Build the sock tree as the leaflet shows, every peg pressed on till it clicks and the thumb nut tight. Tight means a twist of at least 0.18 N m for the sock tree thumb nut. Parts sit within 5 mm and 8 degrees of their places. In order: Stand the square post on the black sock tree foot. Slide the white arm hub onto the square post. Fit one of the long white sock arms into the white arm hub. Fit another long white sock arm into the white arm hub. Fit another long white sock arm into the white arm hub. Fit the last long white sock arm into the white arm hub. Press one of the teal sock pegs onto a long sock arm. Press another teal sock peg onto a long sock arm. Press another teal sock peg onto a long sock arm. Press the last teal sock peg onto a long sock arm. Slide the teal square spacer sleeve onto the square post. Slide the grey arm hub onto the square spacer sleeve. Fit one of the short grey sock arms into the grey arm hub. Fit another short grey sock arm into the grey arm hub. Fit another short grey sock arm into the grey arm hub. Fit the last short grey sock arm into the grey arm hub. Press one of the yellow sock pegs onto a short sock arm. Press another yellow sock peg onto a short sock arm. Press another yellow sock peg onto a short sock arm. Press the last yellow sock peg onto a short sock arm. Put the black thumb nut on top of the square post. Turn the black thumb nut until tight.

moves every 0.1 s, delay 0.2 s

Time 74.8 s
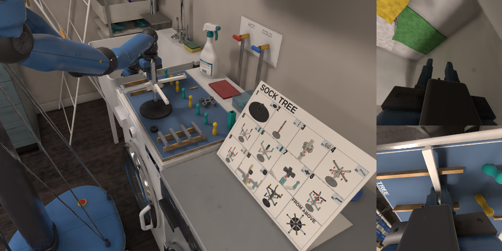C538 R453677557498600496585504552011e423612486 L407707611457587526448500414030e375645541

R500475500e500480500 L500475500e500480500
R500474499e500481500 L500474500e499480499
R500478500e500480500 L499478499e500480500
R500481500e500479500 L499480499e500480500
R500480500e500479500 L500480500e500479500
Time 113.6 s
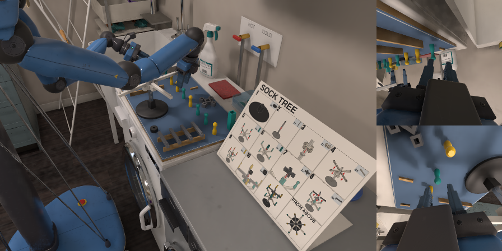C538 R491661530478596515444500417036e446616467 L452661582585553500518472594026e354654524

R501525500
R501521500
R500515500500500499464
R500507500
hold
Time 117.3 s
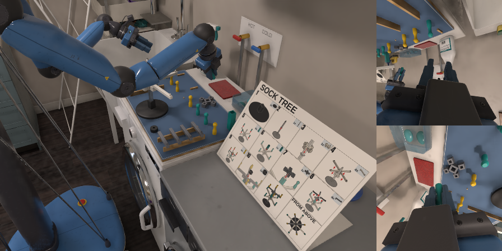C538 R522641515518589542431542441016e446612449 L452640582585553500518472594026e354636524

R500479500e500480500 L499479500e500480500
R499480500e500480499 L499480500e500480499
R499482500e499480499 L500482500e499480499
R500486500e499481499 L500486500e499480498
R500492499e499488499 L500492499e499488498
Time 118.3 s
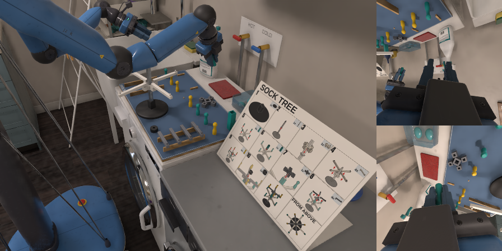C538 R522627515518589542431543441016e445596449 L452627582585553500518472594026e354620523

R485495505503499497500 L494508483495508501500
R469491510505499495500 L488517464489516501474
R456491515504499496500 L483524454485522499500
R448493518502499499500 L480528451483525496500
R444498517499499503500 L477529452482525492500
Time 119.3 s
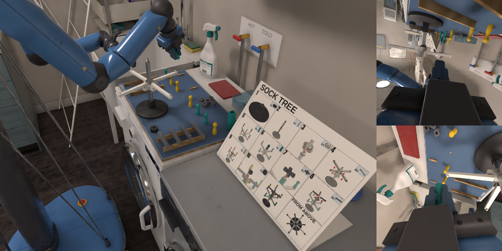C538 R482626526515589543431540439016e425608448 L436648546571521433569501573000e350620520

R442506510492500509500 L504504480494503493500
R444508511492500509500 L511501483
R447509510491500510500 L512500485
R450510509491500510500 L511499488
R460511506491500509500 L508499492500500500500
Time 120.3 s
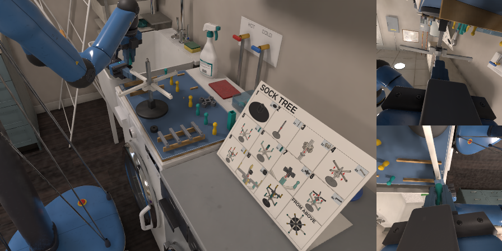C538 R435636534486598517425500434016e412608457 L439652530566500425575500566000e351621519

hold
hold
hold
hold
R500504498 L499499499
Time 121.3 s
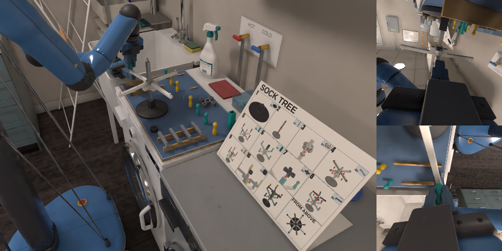C538 R435641533484597518425500434016e411610455 L439651529566501425575500566000e350621518

R499509500
L500496499
hold
hold
R500506500
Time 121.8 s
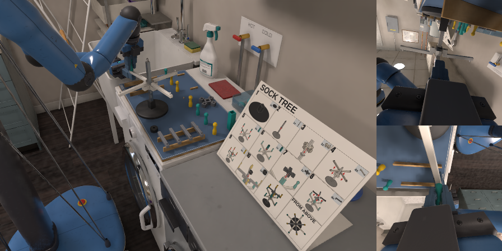C538 R435642533484597518425500434016e411610454 L439651529566501425575501566000e350621518

R500505500
R500502500 L501498500
R500499499500500500515 L501500500
R500498499 L500501499
hold
hold
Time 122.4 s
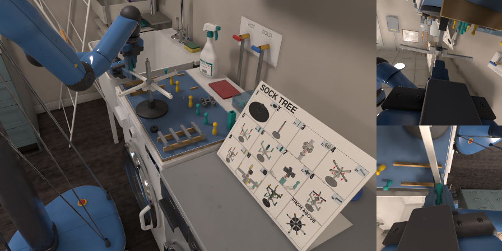C538 R435642533484597518425500434016e411610454 L439651529566500425575500566000e350621519

hold
hold
hold
hold
R512500488 L488500513
R526497478501500499500 L478501525502501500500
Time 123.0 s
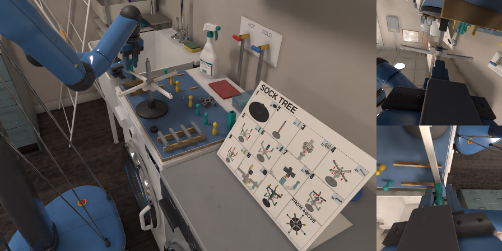C538 R435642533484597518425500434031e411610454 L439652529566500425575500566000e350621519

R540486488504500495500 L484501523512504500500
R550475504507499492500 L496501517523508500536
R555471511508496491500 L506503515528511499500
R556473512510491491469 L514503516529512498500
R552476508512483494500 L519502517528513498500
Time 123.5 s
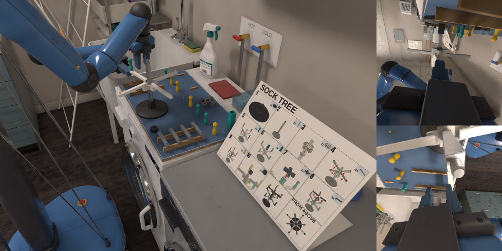C538 R452636529491597524426509434031e417609453 L432652539562514423579489561000e352620522

R545480502513476497500 L522502516527514497500
R536484497515472500500 L523501516527514496500
R528487493516472503500 L523502517527515496500
R522491489519473504500 L522503518527516496500
R517494486522475504500 L520503518526516496500
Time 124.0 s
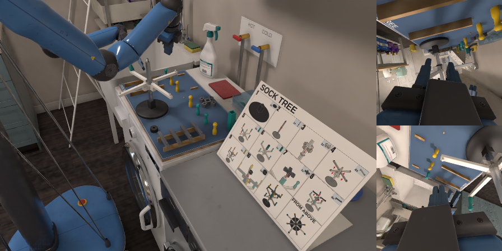C538 R478624532486590542454532417000e433601455 L443654548544552427588460525036e363617532

R513497481525478503500 L520503519525516495500
R511498476528482502500 L520504521525517495500
R509502469530486500500 L519504521525518496500
R507505464531489499500 L520503521526518496500
R505510458532494497500 L520503522525518497500
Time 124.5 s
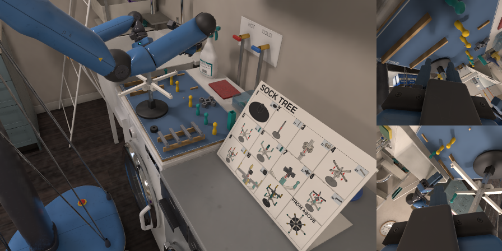C538 R488621523457564564488566426000e445598446 L454656559529581449584453474036e375611538

R503514452532499495500 L520504523525518497500
R500519449529504495500 L519504521525517497500
R498521448526507494500 L517504519525517497500
R495526449522509494500 L513505516523516498500
R492530453516510496500 L508506512519513499500
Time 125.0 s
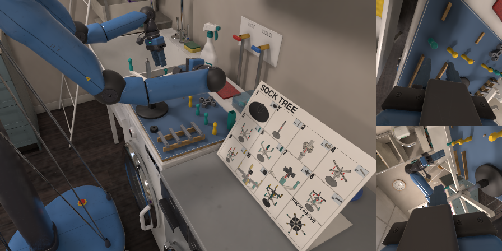C538 R491627498455522586499597475000e440606427 L466658571523596483564472428036e385607538

R488534464510509499500 L505505508515510500500
R485534475505506501500 L503504505511507500500
R486529487500503502500 L501503503
R489521496498502503500
R493511500
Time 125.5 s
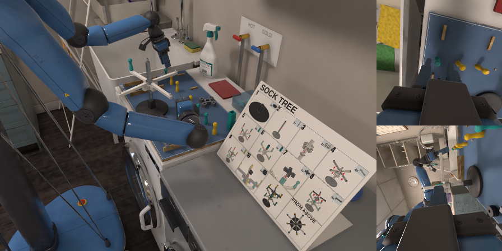C538 R486644476471498596503600502000e430613416 L470661577523597510544499410036e386607534

R497504500
R500500500499499500500
hold
L500501500
L499512500
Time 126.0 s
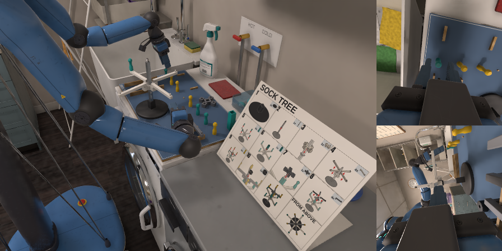C538 R483650474472500596500600500000e428614416 L470661577523597511544500410036e386608534

L499522501
L499526501
L500525501
L500520500
L500514500501500500464
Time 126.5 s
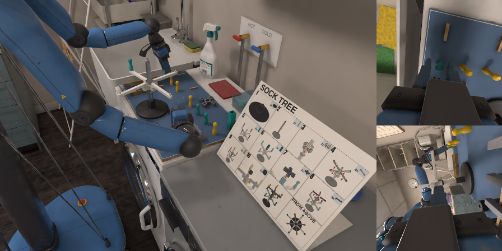C538 R483650475472500596500600500000e428614416 L470669577523597511544499410036e386607534

L500507500
hold
hold
hold
hold
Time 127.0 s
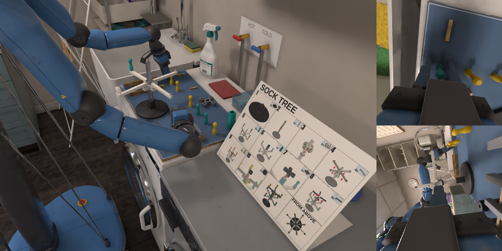C538 R483650474472500596500600500000e428614416 L470676578523597512544500410035e387607534

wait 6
L499500501
hold
hold
L500485498500501500500
R499500502 L500469493500504501500
R496500510 L501463478500509502500
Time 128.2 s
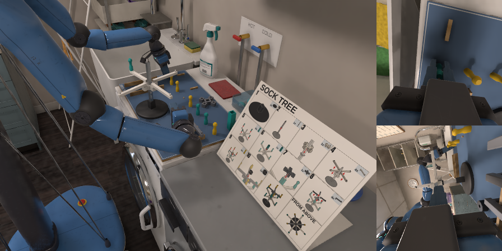C538 R483650474472500596500600500000e428614416 L470676577523597511544500410016e387607534

R494500517 L502464463500513502500
R494499518 L505465454501514502500
R495499515 L507467451500514502500
R497500511 L507471450499514503500
R498500507 L507473450499515503500
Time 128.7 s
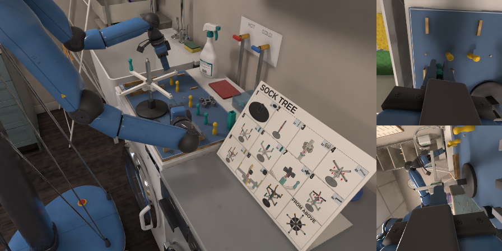C538 R481650481472500596500600500000e426614418 L472658564523597509528502404016e385610528

R499500504 L507472449500516502500
L507472448499518501500
L506474447499520501500
L506476446499521501500
L505479445498521501500
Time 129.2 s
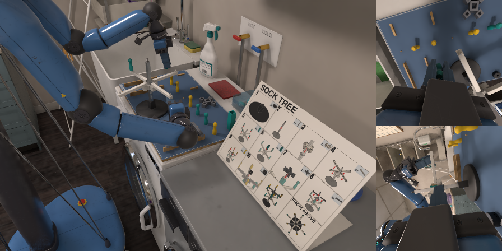C538 R480650484472500596500600500000e425615419 L475642536521598502498502400016e389609520

L505483445498522501500
L505488444499522500500
L504494443498522499500
L504499446498522499500
L505503451498522498500
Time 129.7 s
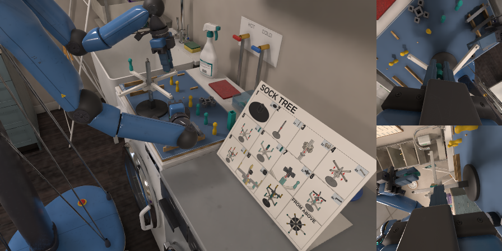C538 R480650484472500596500600500000e425615419 L478632505518598492458500409016e394606511

L505507461498520498500
L505509472499517498500
L503510486499510499500
L501510496
L500508500
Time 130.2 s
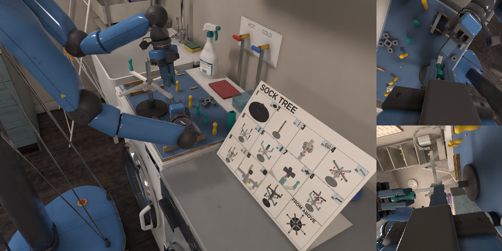C538 R480650484472500596500600500000e425615419 L481634481516597483427500432016e397603503

R499500500 L499505500
L499502500
hold
hold
hold
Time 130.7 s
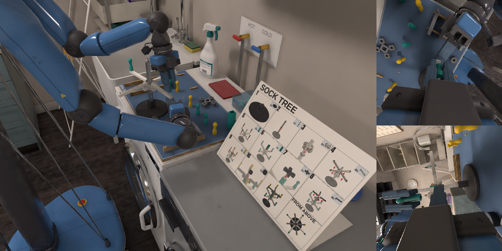C538 R480650484472500596500600500000e425615419 L481638480515597482425499434016e397604503

hold
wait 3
R500499500 L501505499501500500500
L502511499
R500498501 L501511500
R500498501 L500509501
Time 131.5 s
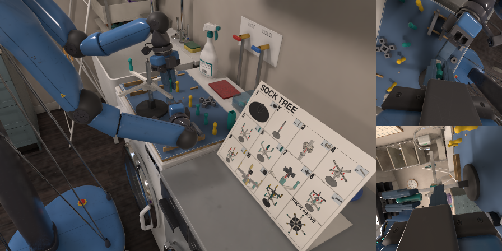C538 R480650484472500596500600500000e425615419 L482639480515597482425500434016e397604503

R500497500 L499509500
R500496500 L499510499
hold
L499506500
hold
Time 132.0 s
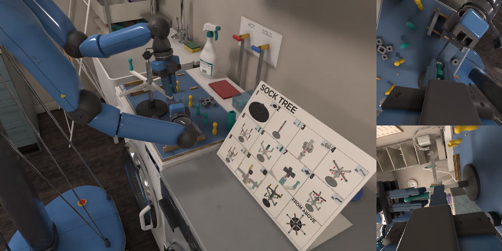C538 R480650484472500596500600499000e425615419 L482643480515597482425500434016e396604503

L499506500
L499505500
R499499500 L499502500
R499501500 L498499500500500500515
L499498501
hold
L500499500
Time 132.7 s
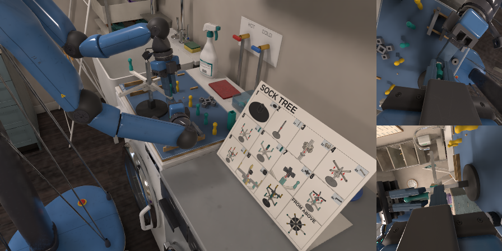C538 R480650484472500596500600500000e425615419 L482642480515597483425500434016e396604503

hold
hold
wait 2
R505501484 L487499514
R510501469499499499500 L476498527499498500500
R512500463492495495500 L482494525491491503500
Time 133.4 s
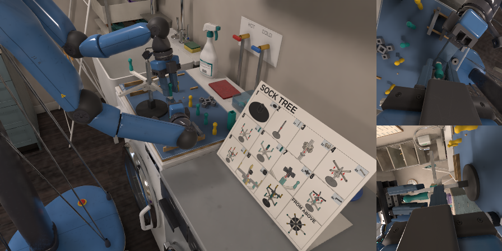C538 R480651483472500596500600500000e425615419 L481642481516597483425500434031e396604503

R513500466483490491536 L494489516482483506500
R515503484477490488500 L504485511479478508500
R517505505475491487500 L511484510478477509500
R517504521473493487500 L513483511478478510500
R518502529472496487500 L513482513478478511469
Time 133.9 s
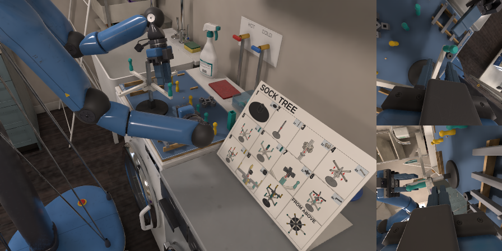C538 R487652469463529588516596475013e432612415 L476637491515591462446475419031e391608511

R519501530472498487500 L513484513479477512500
R519500527473500487500 L512485512479478512500
R519499526473501487500 L509487513479478513500
R520498525472502487500 L507489514479478514500
R519500524472503488500 L506491515479479514500
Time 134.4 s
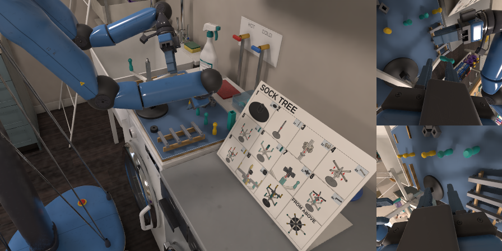C538 R498653484471577557538564433036e437608427 L484628498519573434492434425031e396604521

R517504523473503488500 L504493516479479514500
R513511520476502488500 L501496517479479515500
R509516515480501490500 L498498518479480515500
R504518508485500492500 L497501519478481515500
R501517503490500494500 L496503520478481515500
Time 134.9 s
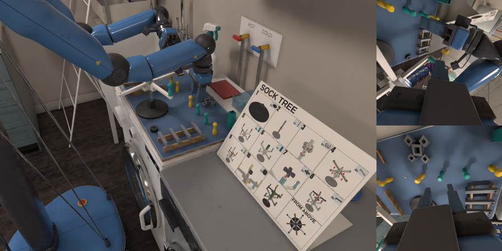C538 R507656497493599513544515411036e443600445 L486624507532550419538415463000e393605528

R500511500495500497500 L495506520478481516500
L494509521478482516500
L493513522477482515500
L492516522477482515500
L491519522477482515500
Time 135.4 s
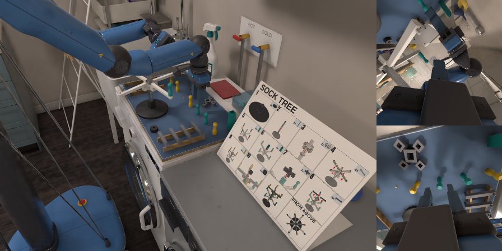C538 R508662498500600500544500410036e443596452 L483628519550526418567428517000e383610531

L491522521476483514500
L491526519476483514500
L492527516476483514500
L495527511477485512500
L499525507480487510500
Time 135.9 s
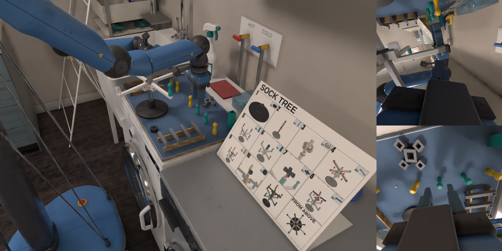C538 R508662498500600500544500410036e443596451 L478640530571508430568468566000e372615530

L501521503485489507500
L502516500490493505500
L501509499495496503500
hold
hold
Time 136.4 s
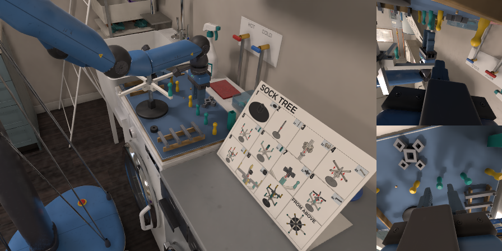C538 R508662498500600500544500410036e443596451 L478652533583500445555500583000e368616527

L500500500
hold
hold
R500511500
R500523500
R499526499500501500500
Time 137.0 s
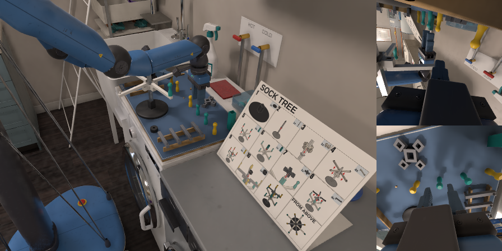C538 R508662498500600500544500410036e443596451 L478652533584500445555500584000e368616527

R499524499
R500520499
R500514500500500500464
R500507500
hold
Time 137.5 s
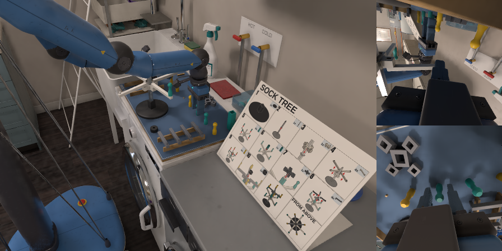C538 R507675498500600500543500410036e445593453 L478652533584500445555500584000e368616527

hold
hold
hold
hold
hold
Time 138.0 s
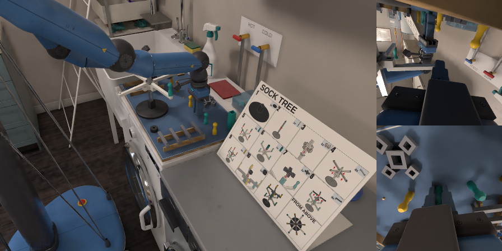C538 R507677498500600500543500410016e446592454 L478652533584500445555500584000e368616527

R499484501 L500499499
R498468503499499500500 L501499498
R491461512498497499500 L507499494
R484460522497494499500 L515499490
R479461528497493500500 L516499489
R477463531498493500500 L514499491
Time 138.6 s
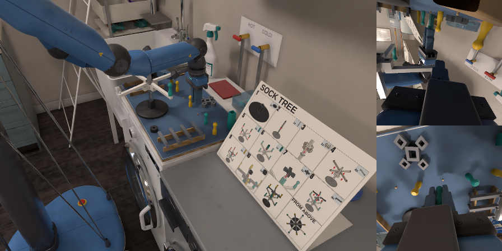C538 R505663502501600499546498411016e442596453 L481652531584500445555500584000e369616527

R475463533499492501500 L510500493
R474463534499492502500 L506500496
R475466533500493502500 L502499498
R477470531501493502500 L500499499
R480478524502493503500
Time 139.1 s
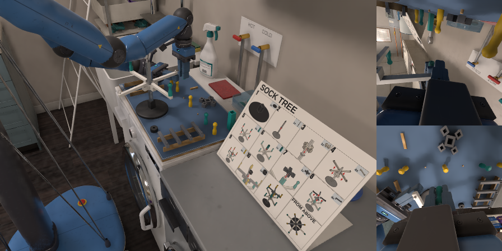C538 R492643519501600496559496419016e437593462 L487652527584500445555500584000e374615527

R485487516502494503500
R492499507
R498507502501499500500
R500509499
R500506499
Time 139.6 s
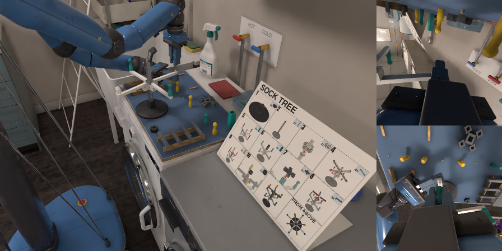C538 R484636529497600498566500425016e435589469 L486652527584500445555500584000e374615527

hold
hold
R500500500
hold
R500501499
R500505499 L500499499500501499500
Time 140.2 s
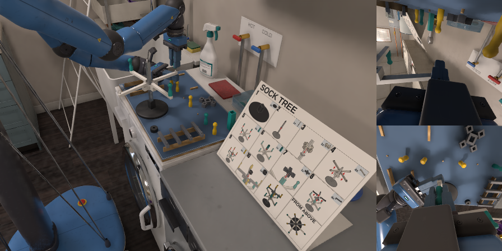C538 R484638529498600499567501425016e435590468 L486652527584500445555500584000e374615527

R501510499500501501500
R501511499 L500498500
R500509499500500500500 L499498500
R499509499 L499496500
R499510499 L500495500
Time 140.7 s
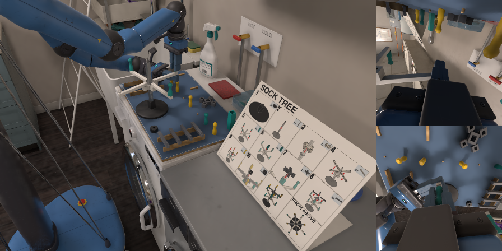C538 R484642528496600499566501425016e435590468 L486652527583500445555500583000e374614527

R499508499 L500494500
hold
hold
hold
R500502499 L500497500
R499498499500500500515 L500499500
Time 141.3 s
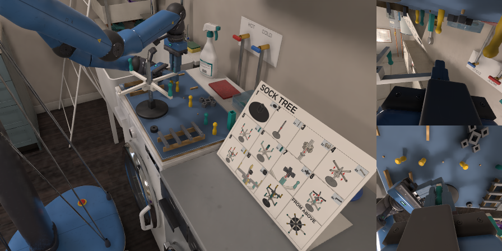C538 R484643528497600498566501425016e435590468 L486652527583501445555500584000e374615527

L500500500
R500499500 L499501500
R500499500
hold
hold
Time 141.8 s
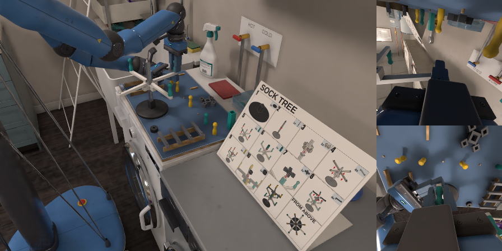C538 R484643528497600498566501425028e435591468 L486652527583500445555500583000e374614527

L500500500
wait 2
R512500508 L486499510
R525499515500500499500 L470498519
R536491509502500497500 L456497519500501497500
R543484498504501494505 L448495514501502493500
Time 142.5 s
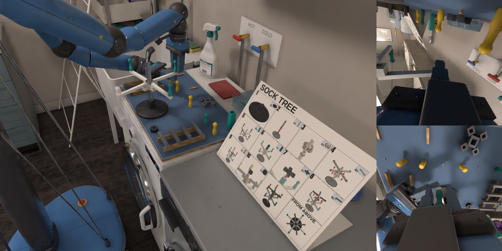C538 R487643531497600498566501425031e437588469 L482651530583500445555500583000e373615527

R540479482506502492500 L446493511503504492500
R532476468507502492500 L448490510503505492500
R528478458508502492500 L448486509503506492500
R527481453508503491500 L446483507503508492500
R525490450507504491500 L448478503503511493500
